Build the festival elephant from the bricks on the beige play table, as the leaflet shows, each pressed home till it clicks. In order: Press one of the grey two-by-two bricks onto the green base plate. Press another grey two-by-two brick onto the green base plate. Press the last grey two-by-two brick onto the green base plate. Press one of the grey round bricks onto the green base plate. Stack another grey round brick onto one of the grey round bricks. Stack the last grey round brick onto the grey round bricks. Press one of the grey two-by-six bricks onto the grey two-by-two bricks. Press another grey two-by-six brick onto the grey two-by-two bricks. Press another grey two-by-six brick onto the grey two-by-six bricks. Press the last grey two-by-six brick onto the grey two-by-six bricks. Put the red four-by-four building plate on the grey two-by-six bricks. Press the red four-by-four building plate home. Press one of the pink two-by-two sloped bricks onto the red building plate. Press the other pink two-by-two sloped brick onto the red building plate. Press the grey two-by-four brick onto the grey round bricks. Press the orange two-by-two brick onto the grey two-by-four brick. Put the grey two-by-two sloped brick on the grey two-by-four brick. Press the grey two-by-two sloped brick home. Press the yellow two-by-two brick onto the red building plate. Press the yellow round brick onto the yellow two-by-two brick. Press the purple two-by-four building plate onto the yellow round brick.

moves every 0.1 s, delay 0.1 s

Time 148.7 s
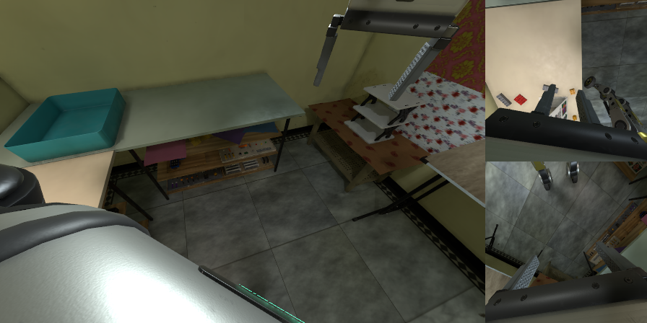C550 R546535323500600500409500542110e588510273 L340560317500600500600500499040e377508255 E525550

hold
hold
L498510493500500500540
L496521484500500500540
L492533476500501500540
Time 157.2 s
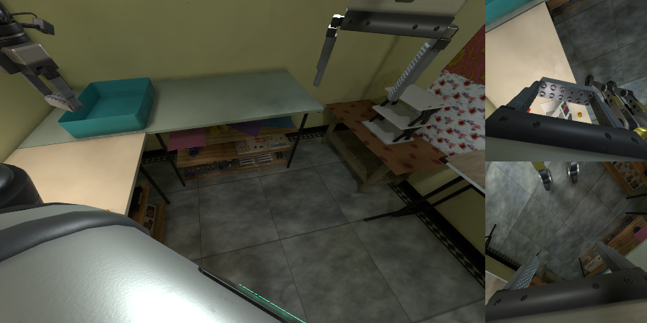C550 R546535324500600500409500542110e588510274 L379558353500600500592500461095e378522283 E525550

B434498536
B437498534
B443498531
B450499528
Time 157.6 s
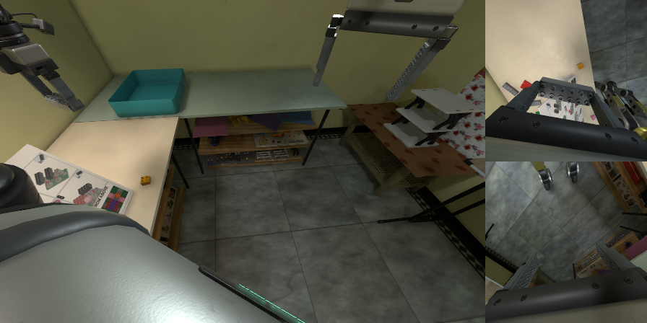C550 R546535324500600500409500542110e588510274 L379558353500600500592500461095e378522284 E525550

R501501501 B459499523
L501500501 B470499517
R502501501 L502500501 B482500510
B493500505
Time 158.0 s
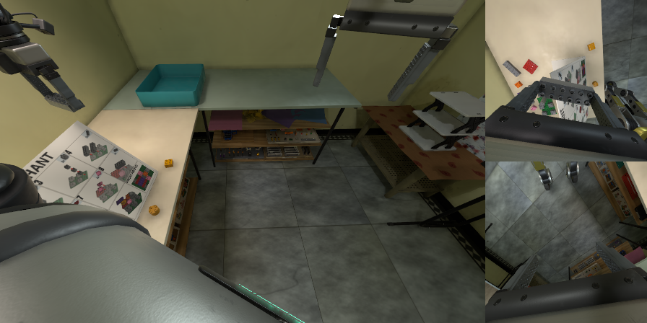C550 R546535324500600500409500542110e589510274 L379558353500600500592500461095e378522284 E525550

B500500511
B501500526
R499500500 L498500500 B500500542
R497499499 L497500498 B499500555
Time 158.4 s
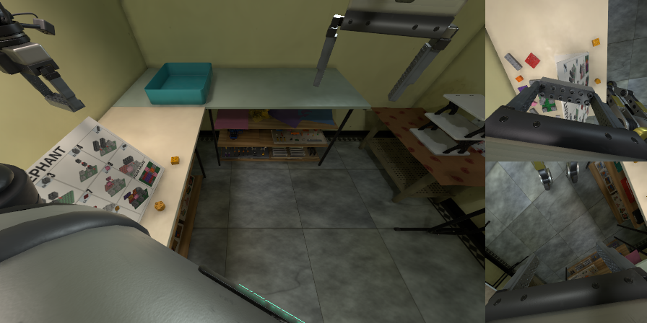C550 R546536324500600500409500542110e588510273 L379558353500600499592500461095e378522283 E525550

B499500565
B500500570
L499500500 B500500571
B500500568
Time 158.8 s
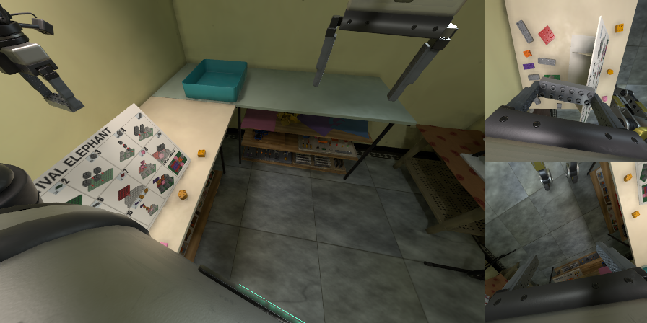C550 R546535324500600500409500542110e588510274 L379558352500600500592500461095e378522283 E525550

B500500560
B500500548
L502500500 B500500534
L502500501 B500500518
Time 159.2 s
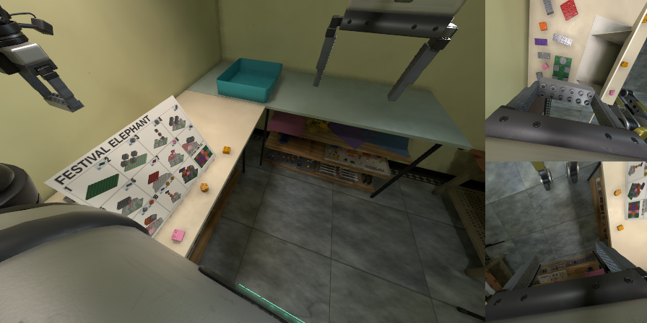C550 R546535324500600500409500542110e588510274 L379558352500600500592500461095e378522283 E525550

R501500500
L502500501
hold
hold
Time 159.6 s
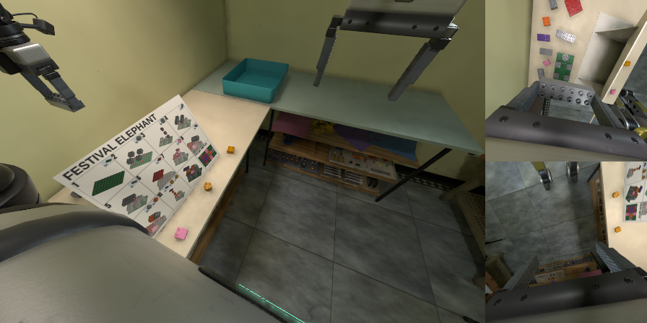C550 R546535324500600500409500542110e588510274 L379558353500600500592500461095e378522283 E525550

hold
L500513499
L499528497
L496543497
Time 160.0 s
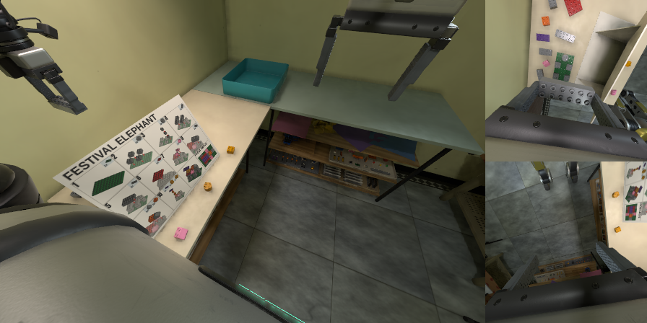C550 R546535324500600500409500542110e588510274 L379564352500600499592500461095e377521281 E525550

L495551497500499500500
L496556498
L497558498501499500500
L498557498
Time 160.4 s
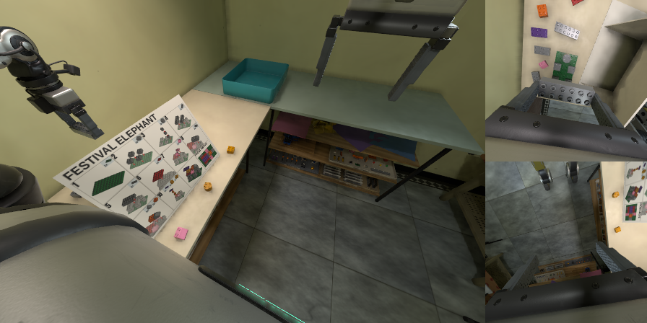C550 R546535324500600500409500542110e588510274 L378587351500600499593500462095e377521280 E525550

L497555497501499500500
L497552496
L497549494500499500500
L497541495
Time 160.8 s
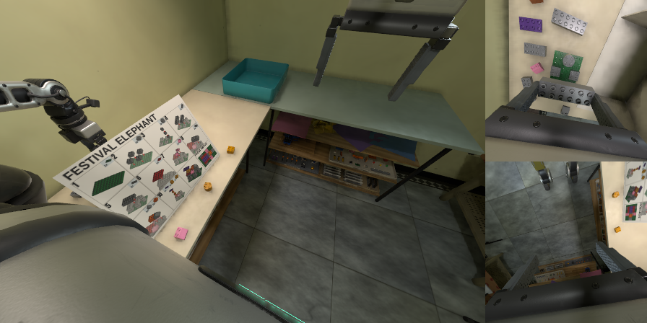C550 R546535324500600500409500542110e588510274 L376610349500600500593500464095e378524285 E525550

L496532497
L498521499
L500513500
L500506500
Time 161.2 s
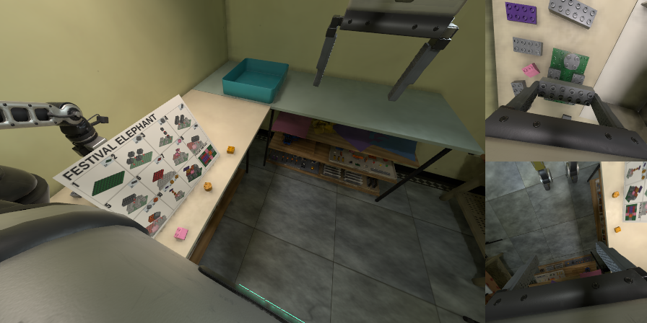C550 R546535324500600500409500542110e588510274 L376620349500600500593500464095e379526288 E525550

hold
hold
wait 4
L501499501
hold
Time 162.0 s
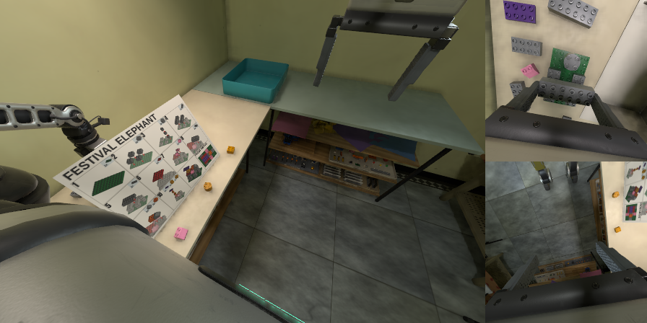C550 R546535324500600500409500542110e588510274 L376621349500600500593500464095e379526288 E525550

hold
hold
L500511501501501500500
L500522503
L500527502
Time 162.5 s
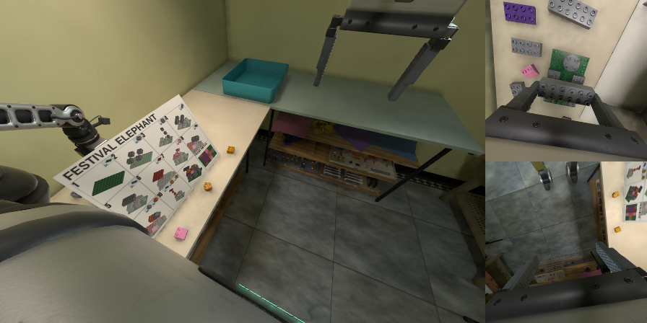C550 R546535324500600500409500542110e588510274 L376624349500600500593500463095e380528291 E525550

L500525502
L500516501
L500507501
L500502500
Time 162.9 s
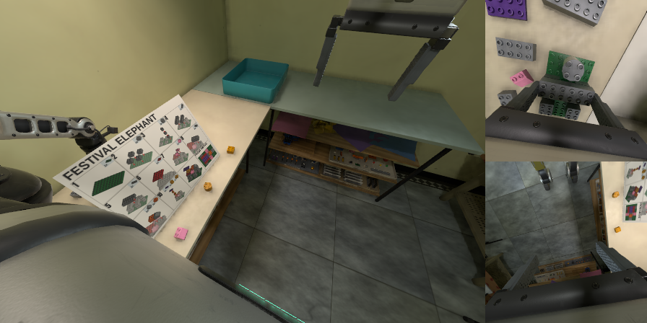C550 R546535324500600500409500542110e588510274 L376632350500600500593500463095e382532294 E525550

L500501500
L500501500
hold
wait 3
L499500499500501500500
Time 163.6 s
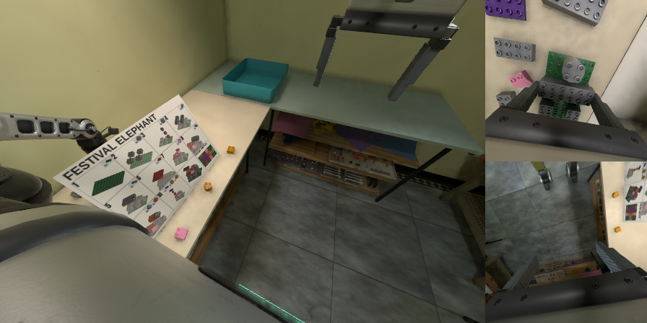C550 R546535324500600500409500542110e588510274 L376633350500600501593500463095e382532294 E525550

L499499499
L498499499
hold
L499501500
